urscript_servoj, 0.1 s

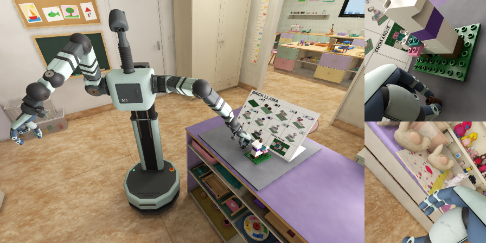R joints 157 -13 -9 102 19 -35 45, 523 -302 333, 0 0 -100, 50 -87 0, 47, tips 13 9 104, 20 69 105, 5 69 105, -8 34 55. L joints 108 36 -50 93 -11 12 49, 260 686 28, -1 0 -100, -3 -100 0, 4, tips 13 -27 104, 13 -50 105, 5 -37 59, -8 -34 53. Torso joints 746. Base. Camera 1064 322 752, -84 -1 -55, 0 100 -3
servoj([2.7473, -0.2345, -0.1646, 1.7881, 0.3300, -0.6106, 0.7933]) # right
rq_move(107) # right
set_thumb([0.013, 0.009, 0.104]) # right
set_index([0.020, 0.069, 0.105]) # right
set_middle([0.005, 0.069, 0.105]) # right
set_ring([-0.008, 0.034, 0.055]) # right
servoj([1.8910, 0.6301, -0.8753, 1.6203, -0.1909, 0.2136, 0.8506]) # left
rq_move(243) # left
set_thumb([0.013, -0.027, 0.104]) # left
set_index([0.013, -0.050, 0.105]) # left
set_middle([0.005, -0.037, 0.059]) # left
set_ring([-0.008, -0.034, 0.053]) # left
set_torso([0.746])
set_base([0.000, 0.000, 0.0000])

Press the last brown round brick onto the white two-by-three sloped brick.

rq_move(105) # right
servoj([1.9338, 0.6120, -0.9125, 1.6450, -0.2032, 0.1972, 0.8398]) # left
rq_move(255) # left
set_thumb([0.014, -0.041, 0.099]) # left
set_index([0.015, -0.036, 0.100]) # left
set_middle([0.005, -0.037, 0.057]) # left
set_ring([-0.008, -0.034, 0.051]) # left
set_base([0.000, 0.000, 0.0001])
